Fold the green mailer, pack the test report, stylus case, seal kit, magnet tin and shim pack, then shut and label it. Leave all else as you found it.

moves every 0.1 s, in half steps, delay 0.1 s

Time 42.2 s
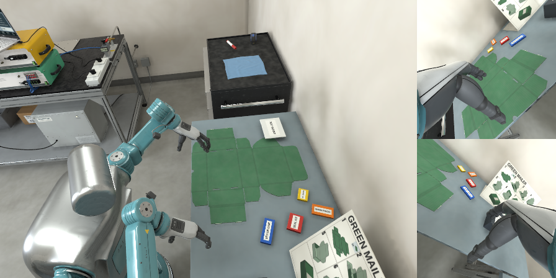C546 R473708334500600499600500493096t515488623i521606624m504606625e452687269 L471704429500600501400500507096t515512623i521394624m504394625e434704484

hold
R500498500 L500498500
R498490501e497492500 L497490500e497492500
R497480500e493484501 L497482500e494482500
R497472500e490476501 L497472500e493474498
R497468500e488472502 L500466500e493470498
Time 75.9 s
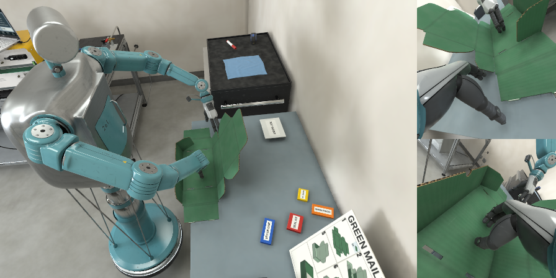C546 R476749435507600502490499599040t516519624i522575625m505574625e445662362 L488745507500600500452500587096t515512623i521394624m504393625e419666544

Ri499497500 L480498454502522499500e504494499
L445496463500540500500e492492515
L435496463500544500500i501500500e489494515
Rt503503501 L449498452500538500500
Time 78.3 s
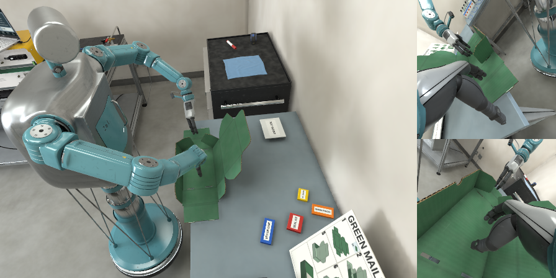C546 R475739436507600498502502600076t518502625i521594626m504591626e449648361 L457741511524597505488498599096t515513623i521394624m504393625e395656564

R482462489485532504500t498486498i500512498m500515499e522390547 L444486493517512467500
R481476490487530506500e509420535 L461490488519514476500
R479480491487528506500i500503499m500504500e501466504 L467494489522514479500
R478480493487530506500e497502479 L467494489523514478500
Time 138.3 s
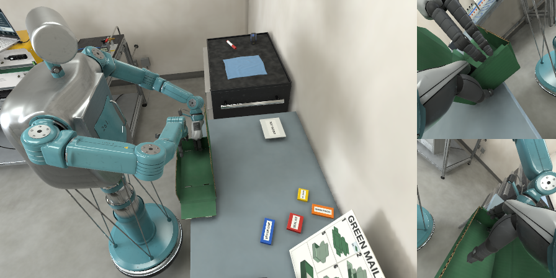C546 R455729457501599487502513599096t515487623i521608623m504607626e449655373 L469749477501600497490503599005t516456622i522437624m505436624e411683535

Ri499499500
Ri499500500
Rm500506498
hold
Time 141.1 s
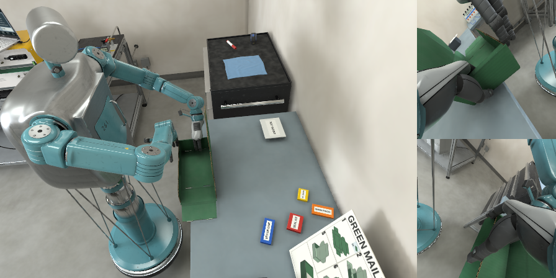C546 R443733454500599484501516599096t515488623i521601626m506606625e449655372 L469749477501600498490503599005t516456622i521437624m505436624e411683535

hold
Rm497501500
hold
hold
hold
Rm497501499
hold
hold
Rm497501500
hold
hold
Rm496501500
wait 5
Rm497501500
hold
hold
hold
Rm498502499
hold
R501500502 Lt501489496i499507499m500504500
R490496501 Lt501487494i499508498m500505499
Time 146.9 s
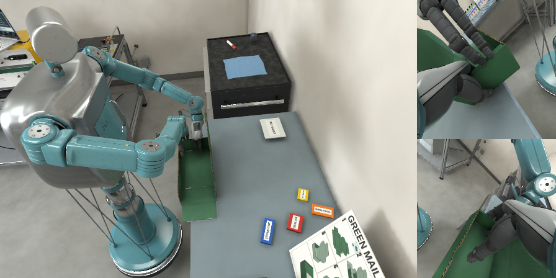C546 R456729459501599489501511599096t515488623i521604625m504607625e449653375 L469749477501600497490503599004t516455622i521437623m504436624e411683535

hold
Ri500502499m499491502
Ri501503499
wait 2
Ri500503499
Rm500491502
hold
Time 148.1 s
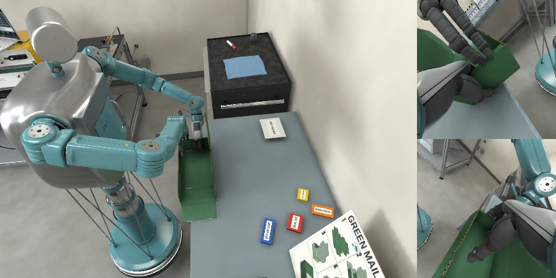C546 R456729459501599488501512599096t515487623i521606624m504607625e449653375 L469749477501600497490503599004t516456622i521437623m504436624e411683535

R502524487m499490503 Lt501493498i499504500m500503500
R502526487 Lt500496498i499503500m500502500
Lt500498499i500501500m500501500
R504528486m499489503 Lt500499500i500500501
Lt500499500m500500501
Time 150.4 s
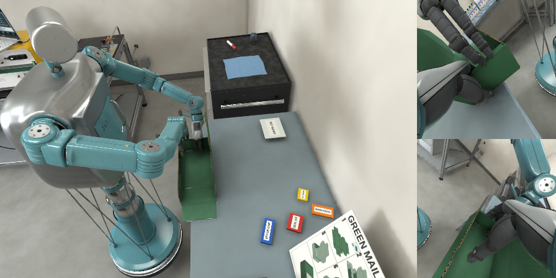C546 R456729459501599490501510599096t515488623i521602625m504606625e449654374 L469749477501600497490503599008t515459623i521436623m505436624e411683535

Ri500492502
Ri500491502
Rm499489502
hold
Ri500491502
hold
Ri500490502m499490502
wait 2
Ri500490502m499491502
hold
R504524483i500489502 Lt500498499i499499501m500500501
R504502502500500500500 L504502502500500500500t500497499i499500501m500501501
Rm499491502
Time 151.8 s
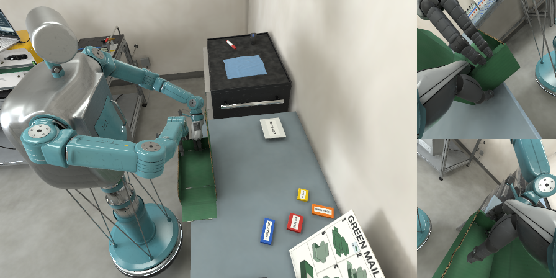C546 R456729460501599490501510599096t515488623i521600626m504605626e449654374 L469749477501600497490503599007t515458623i521436623m505435624e411683535

Rm500494501
Ri500497501m500498500 Lt500499500i500501500m500501500
Rm500499500
Ri500501500m500500499
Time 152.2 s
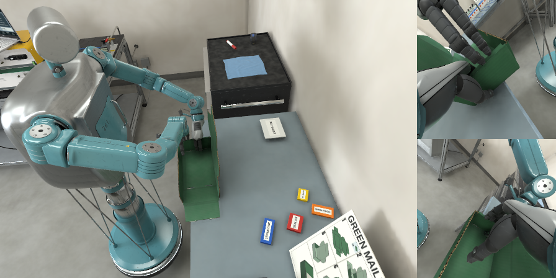C546 R456728460502600491501509600094t515487623i521592627m503601627e449654374 L469749477501600497490503599007t515457623i521435625m505435625e411683535

R498502491491500502500i500502499m500501499 L498514504503500500500
R496494485484502503500i500503499m501502500 L494528508507500502500
R495488488477498498500i500503499m501501500 L491536511
R500486497474492488500i500508499m501500500 L490536513507500502500
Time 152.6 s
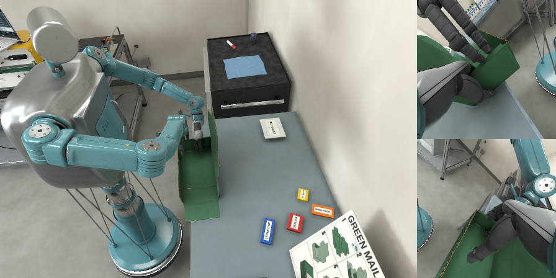C546 R456727459500599486501514599096t515487622i521594627m503604626e450652375 L469749476501600497490503599007t515458623i521436624m505436624e411683535

R505486506474488482500i500510498m500501500
R506486510476486478500i500508498m500502499
R506492508481488484500
R504502505491494492500
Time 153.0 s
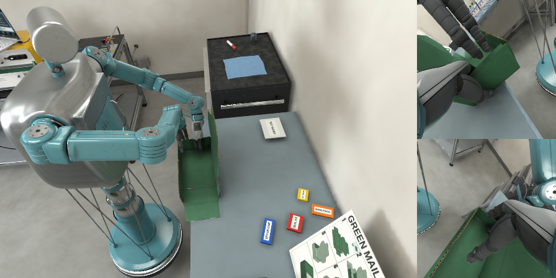C546 R456724458515594468496533594096t515487623i521605625m504605626e451645385 L469749476501600497489503599007t515458623i521436624m505436624e411683535

R503510503m500501500
R500512503
R501510502
R503510500
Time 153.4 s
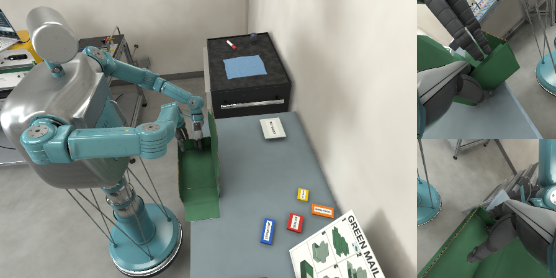C546 R457725458518592466495535594096t515488623i521605624m504606625e451646386 L469749476501600497489503599007t515458623i521436624m504436624e411683535

R503512497i501501500
R502516496
R502520496
R503524495i501502499
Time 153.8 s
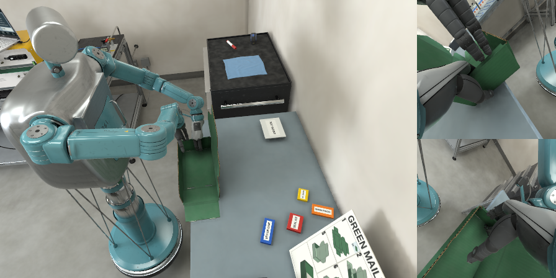C546 R457725458518593468495533594096t515488623i521605625m504606625e451646385 L469749476501600497489503599007t515458623i521436624m504436624e411683535

R502526493
R504528492i502503499
R502530490i502504499m500502500
R502532490i502505499
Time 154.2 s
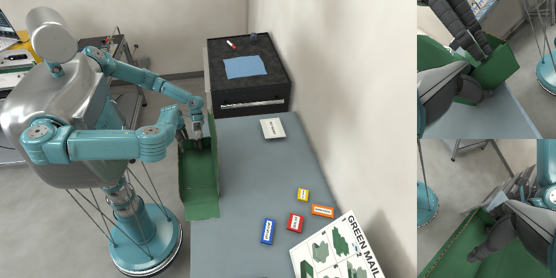C546 R456726458518594470495531595096t515488623i520603625m504605625e451647384 L469749476501600497489503599007t515458623i521436624m504436624e411683535

R504532492m500502500
Ri503504499
hold
Rm501502499
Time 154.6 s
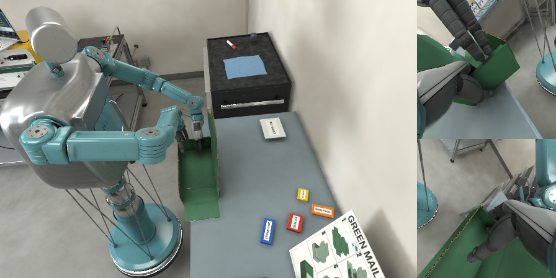C546 R456726458518594472495529596096t515488623i520605624m504606626e451647383 L469749476501600497489503599007t515458623i521436624m504436624e411683535

hold
Ri504504498
hold
Ri504504499
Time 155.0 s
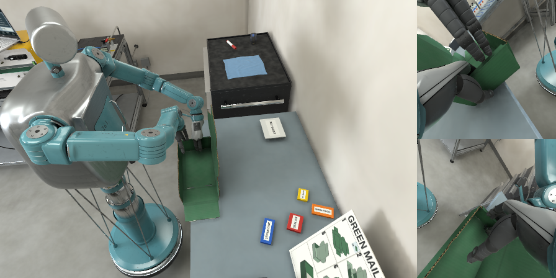C546 R457726458517595473495529596096t515488623i521605624m505606625e451647383 L469749476501600497489503599007t515458623i521436624m504436624e411683535

Rm499502500
hold
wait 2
Rm499501500
hold
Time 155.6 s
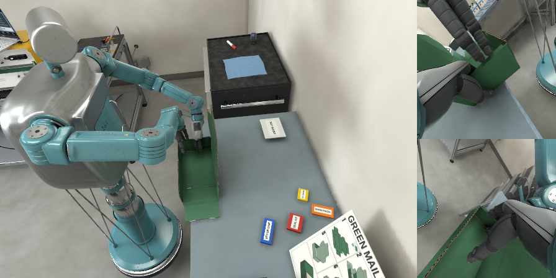C546 R457726458517595473495529596096t515488623i521606624m504607625e451647383 L469749476501600497489503599007t515458623i521436624m504436624e411683535

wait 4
Rm500500501
hold
Rm501500500
Ri504504498
hold
hold
hold
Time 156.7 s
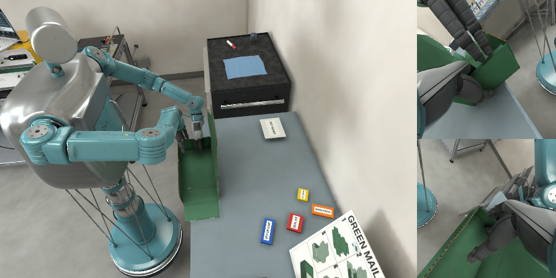C546 R457726458517595473495529596096t515488623i521606624m505606625e451647383 L469749476501600497489503599007t515458623i521436624m504436624e411683535

Ri503503499
Ri503500500m499500500
Ri503498501
Ri503496502
Ri503495502
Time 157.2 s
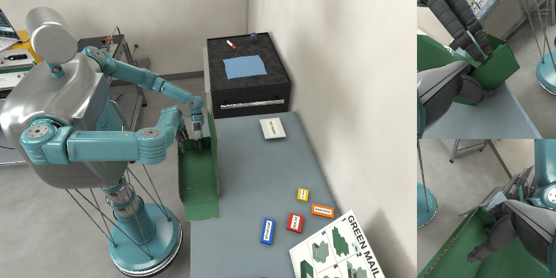C546 R457726458517595473495528596096t515488623i521605624m504605626e451647383 L469749476501600497489503599007t515458623i521436624m504436624e411683535

Rm500502499
Ri502495501
Ri502494501
Ri502493502m500503500
Ri502492503
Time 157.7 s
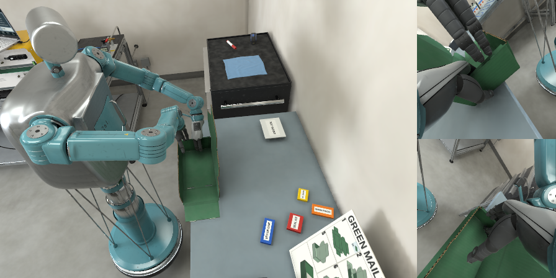C546 R457726459517595473495528596096t515488623i521603624m504605625e451648383 L469749476501600497489503599007t515458623i521436624m504436624e411683535

Ri502491503
Ri502490502m501504499
Ri502490502
Rm501505499
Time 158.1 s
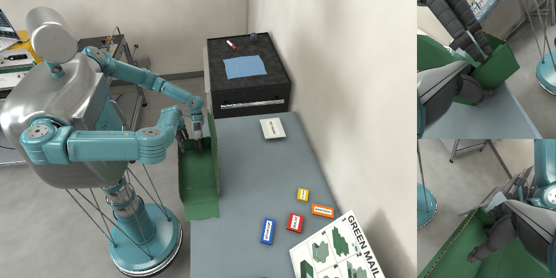C546 R457726459517595473495528596096t515488623i521602625m504604625e451648383 L469749476501600497489503599007t515458623i521436624m504436624e411683535

Ri502490502
Ri502489502m501506499
Rm501507499
Ri502488503
hold
Rm501508499
hold
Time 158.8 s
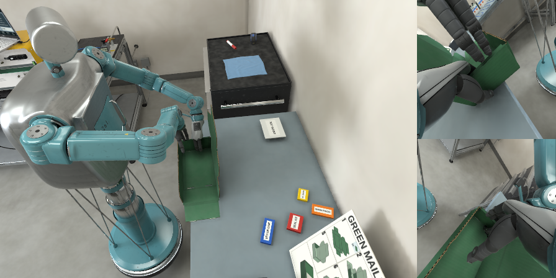C546 R457726459517595473495528596096t515488623i521602625m504604625e451648383 L469749476501600497489503599007t515458623i521436624m504436624e411683535

Rm501509499
Ri501488502
Rm500510499
R505516490483498501500e498492523 Lt501492497i500504500m500502500
R510496494484496500500e501480520 L492534512t502487495i500508499m500504499
R512468474497498505500m501510498 L493526511
R510436450516502513500i499509499m500506499 L495514507
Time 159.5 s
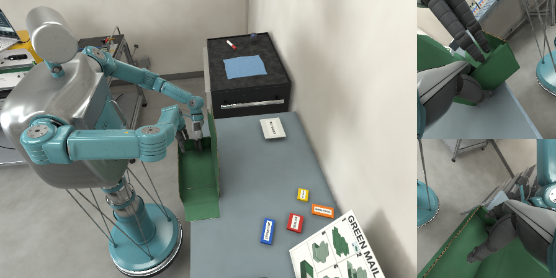C546 R457725458518594470494532595096t515488623i522592627m504609625e451646384 L469749476501600497489503599006t515457623i521436624m504436624e411683535

R508438417527508516500i499514497m500496500 L497508503
R508456399529512515500i499512497m500493501 L498502501t501488495i500509498
R512474387524514513500m500493501e465496354 L498502501m500504499
R515484382520516512500e450496361
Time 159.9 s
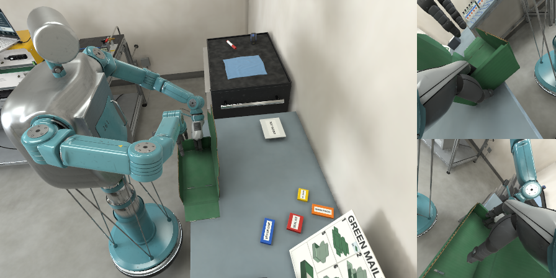C546 R459714443508599485496515599096t515488623i521601626m505610625e450642359 L469749477500600499489501599005t516456623i521436624m504436624e411683536

R520490378518518509500e439496373 L503502500503506500500
R523492378512520505500 L507502499503510500500
R527496383507520505500 L509502498502510499500
R532498389503518503500
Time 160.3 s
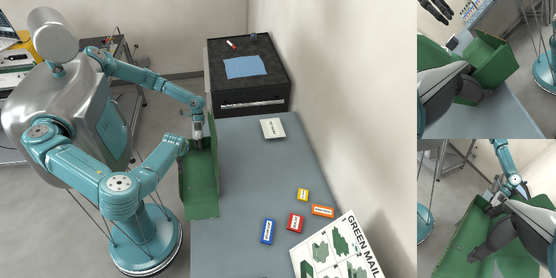C546 R462711418501600498509502600096t515488623i521605624m505606625e438641332 L469749477500600501493499600005t516457623i521437624m504437624e413682534

R540498393498516501500
R547498397497516500500 L500502500500500500500
R554500399498516501500e467490470
R559498403500516500500e473494478
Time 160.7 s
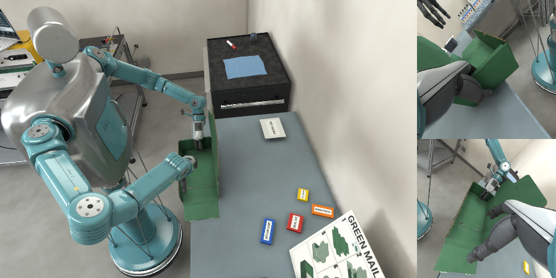C546 R470710395500600499521501598096t515488623i521605624m505606625e426641319 L470749477500600500495500600005t516457623i521437624m504437624e414682534

R544498431500510500500
R518502469
hold
hold
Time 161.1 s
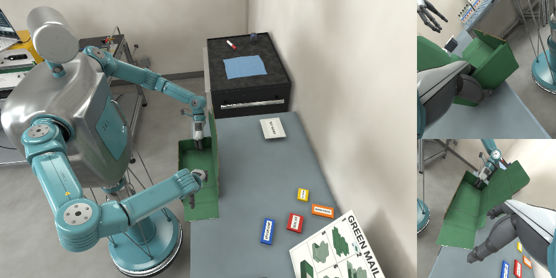C546 R479710381499600500528500596096t515488623i521605624m505606625e422640315 L470749477500600500495500600005t516457623i521437624m504437624e414682534

hold
hold
R498500501 L500504500
R497500503500502500500
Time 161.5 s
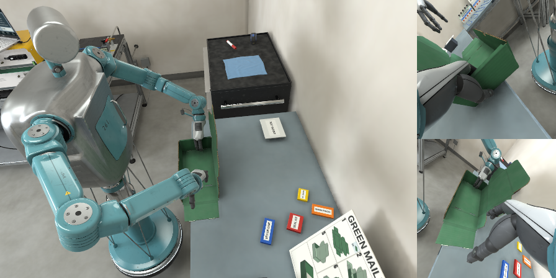C546 R479710381499600499528501596096t515488623i521605624m505606625e422640315 L470749477500600500495500600005t516457623i521437624m504437624e414682534

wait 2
Lt501487495m500504499
Lt500494497i500503499m500502499
Lt500500499i500499500m500499500
Lt500501500
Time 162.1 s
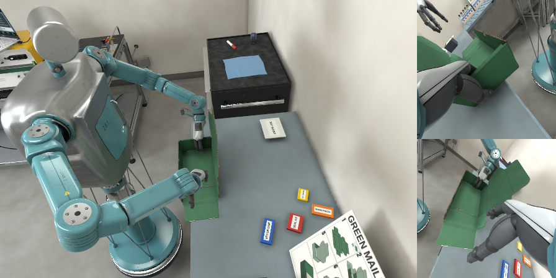C546 R478710381499600499529501596096t515488623i521605624m505606625e422640315 L470749477500600500495500600006t516458623i521437624m504437624e414682534

L500504503t500501500i500498500m500498500
Lt500502500i500497500m500497500
Lt500503500i500496500m500496500
Lt500515501i500488501m500489501
Lt499521501i500480501m500483501
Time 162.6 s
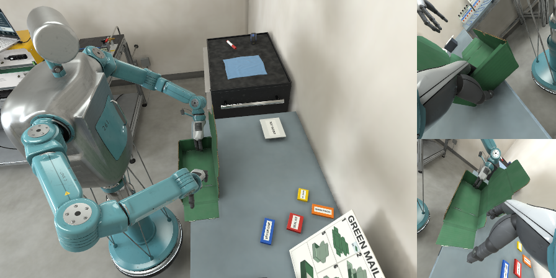C546 R478710381499600499529501596096t515488623i521605624m505606625e422640315 L470749477500600500495500600012t516461623i521434624m504434624e414682534

Lt499518501i500478501m500482501
Li500482500m500485500
Lt500505500i500489500m500490500
hold
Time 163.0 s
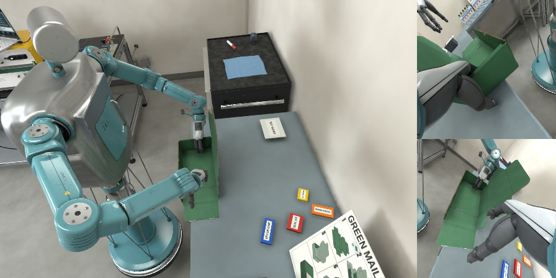C546 R478710381499600499529501596096t515488623i521605624m505606625e422640315 L470749477500600500495500600050t515480624i521413625m504417624e414682534

L499504498i500499500m500497501
Li500502500m500499501
Li500504501m500501502
Li500507501m500502502
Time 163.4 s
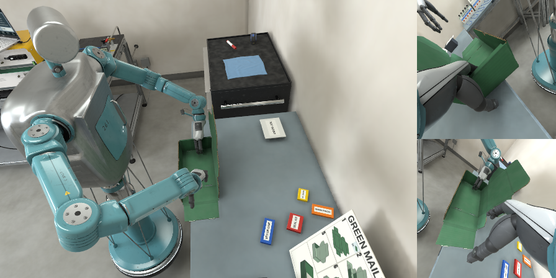C546 R478710381499600499529501596096t515488623i521605624m505606625e422640315 L470749477500600500495500600055t515483624i521410625m504414624e414682534

Li500509500
Lm500502501
R502502499500498500500 L498504501i500505500m499503501
R521514497500490500500 L498476501501496502500i500504500
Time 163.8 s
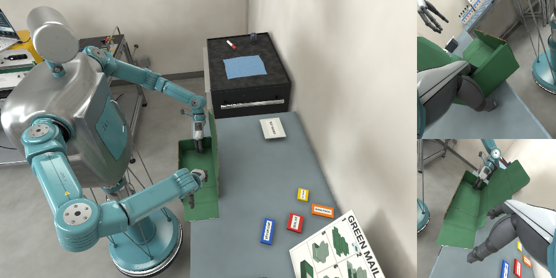C546 R478710381500600499528501596096t515488623i521605624m505606625e422640315 L470749477501600500495500600050t515483624i521420625m504416626e414682534

R544530496500480500500 L498438501501490502500i500504500m500504500
R554542496500474500500 L500408497500488500500m500503499
R554544496499474498500 L494400492m500504499
R548546498499476498500 L492420475501498502500m500504499
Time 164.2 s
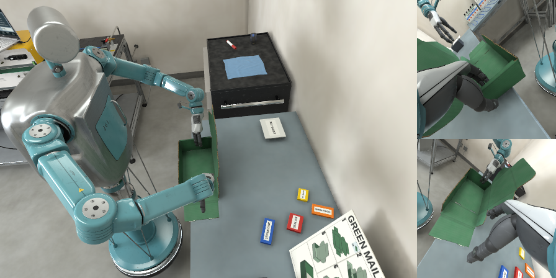C546 R487716380499600499514501599096t515488623i521605624m505606625e428645321 L470735476500600500489500599046t515483624i521424625m504420626e413679539

R544546499499478498500 L495452457
R538548499500482500500 L501488436500500500500
R533548498500484500500 L506514421500498497500
R524552501499488498500 L507556428501496492500e514526451
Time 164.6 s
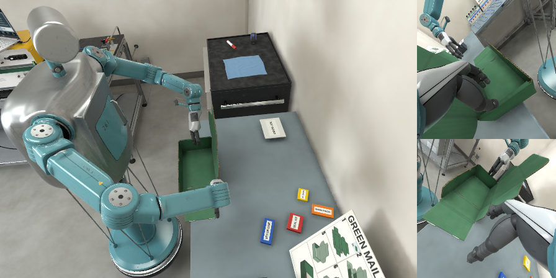C546 R497728380499600500497500600096t515488623i521605624m505606625e438654337 L469727464501600501488499599044t515483624i521424625m504424625e417678535

R520552504499492498500 L507594447501494489500
R512552505 L504606471499496490500
R507552505499498498500 L501596489
R504554502 L499572498
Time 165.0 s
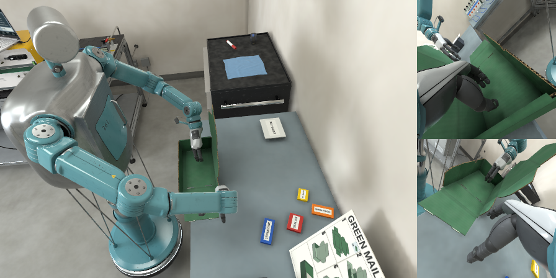C546 R500737381500600500494500600096t515488623i521605624m505606625e441660347 L471745456506600501485499599044t515483624i521424625m504424625e417684527

R502556506 L499546498
R500540531 L498534504
R501520560 L498534507i500499501
R487506550e496494464 Lt500493500i500501501m500502500
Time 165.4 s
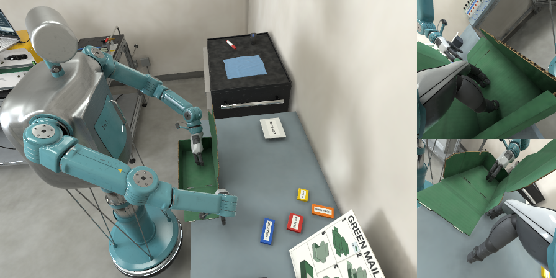C546 R499746385501600499493501600096t515488623i521601626m505606625e442666359 L471749455507600501485500599045t515485624i521427624m504424625e416686524

R462504532i501511497 Lt500489500i500502501
R443504522i501520494 Lm500502500
R436502533i501525493 Lt500489499
R439500536i501516494 Lt500491499i500499500
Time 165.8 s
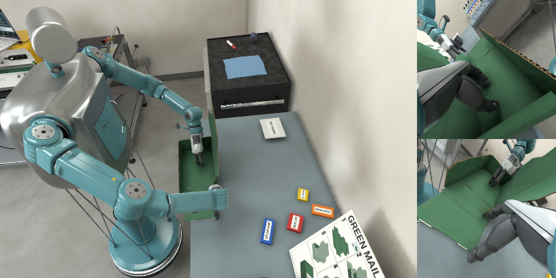C546 R491747391501600499493501600096t515487623i521603625m505606625e439664347 L471749455507600501485500599043t515485624i521428625m504426625e416686524

R445498547i501511495 Lt500493500i500499500m500499500
R459498556e502488493 Lt500495500i500499500
R482500565i501503499 Li500498501
R504498567i500498501 Lt500496500m500499500
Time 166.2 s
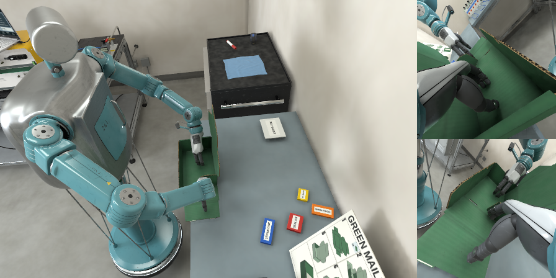C546 R480746401501600499493501600096t515487622i521612622m504605626e436662340 L471749455507600501485500599044t515485624i521427624m504425625e416686524

R515500555i500495502
R520500538i500493503m499502500 Lt500497500
R514500520
R506502498i500498501 Lt500496500
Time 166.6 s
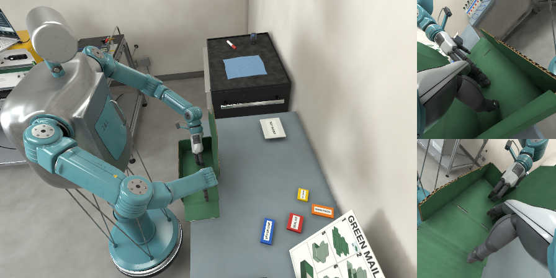C546 R482746411500600499493501600096t515487622i522607624m504606626e440663348 L471749455507600501485500599044t516485624i521428624m504424625e416686524

R492504462m500501499 Lt500495500
R484506432 Li500498501
R498504420e481492453 Lt500494500
R515502419
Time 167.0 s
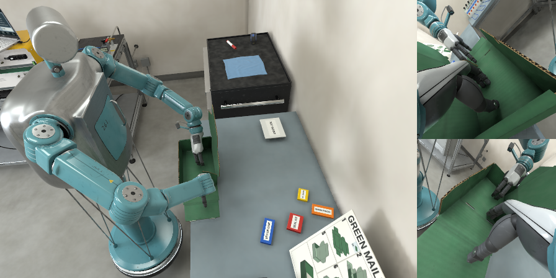C546 R480746400501600499493501600096t515488623i522606624m504607625e437662340 L471749455507600501485500599044t515485624i521428625m504424625e416686524

R515500416 Lt500494500
R501502415m500499500
R472502427 Lt500495500
R442504444
